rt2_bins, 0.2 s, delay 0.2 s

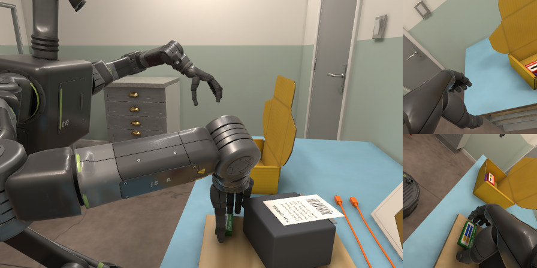R 531 -275 26, 0 0 -100, 12 99 0, 74, tips 15 2 124, 21 91 126, 4 91 125, -12 92 122, -27 93 108. L 484 290 171, 16 -12 -98, -98 -11 -14, 70, tips 15 -4 125, 21 -89 126, 4 -89 125, -13 -90 121, -27 -90 109. Base. Camera 508 -766 356, -4 96 -29, 100 4 0

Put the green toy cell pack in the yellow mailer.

0 128 128 128 128 128 128 107 128 135 128 128 120 128 128 121 128 128 120 128 128 121 128 128 128 128 128 128 128 70 128 128 128 128 128 128 128 128 128 128 128 128 128 128 128 128 128 128
